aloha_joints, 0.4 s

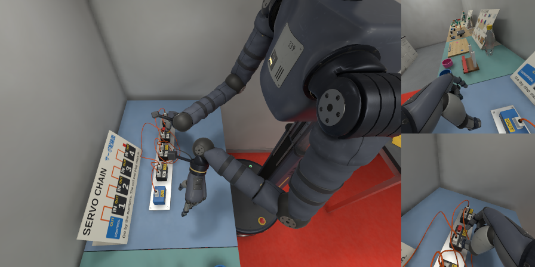R joints 14 3 -45 84 -31 -104 138, 481 -125 844, 41 -3 -91, -4 -100 1, 11, tips 15 29 124, 16 65 125, 6 45 68, -10 41 60, -22 40 54. L joints -1 17 -37 107 -30 -108 137, 395 230 859, 40 6 -91, 14 -99 -1, 55, tips 15 1 124, 15 -94 125, 6 -44 74, -10 -40 66, -21 -39 60. Torso joints 839. Base. Camera 349 437 1560, -3 -59 -81, -100 3 2
[-0.023, 0.294, -0.653, 1.869, -0.525, -1.881, 2.396, 0.57, 0.015, 0.001, 0.124, 0.015, -0.094, 0.125, 0.006, -0.044, 0.074, -0.010, -0.040, 0.066, -0.021, -0.039, 0.060, 0.246, 0.047, -0.777, 1.462, -0.540, -1.810, 2.411, 0.12, 0.015, 0.029, 0.124, 0.016, 0.065, 0.125, 0.006, 0.045, 0.068, -0.010, 0.041, 0.060, -0.022, 0.040, 0.054, 0.839, 0.000, 0.000, 0.000]

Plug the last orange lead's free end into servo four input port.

[-0.024, 0.294, -0.653, 1.870, -0.525, -1.881, 2.396, 0.57, 0.015, 0.001, 0.124, 0.015, -0.094, 0.125, 0.006, -0.043, 0.074, -0.010, -0.040, 0.066, -0.021, -0.039, 0.059, 0.252, 0.061, -0.792, 1.518, -0.530, -1.863, 2.396, 0.10, 0.015, 0.030, 0.124, 0.015, 0.064, 0.125, 0.006, 0.044, 0.073, -0.010, 0.040, 0.066, -0.022, 0.039, 0.059, 0.840, 0.000, 0.000, 0.000]
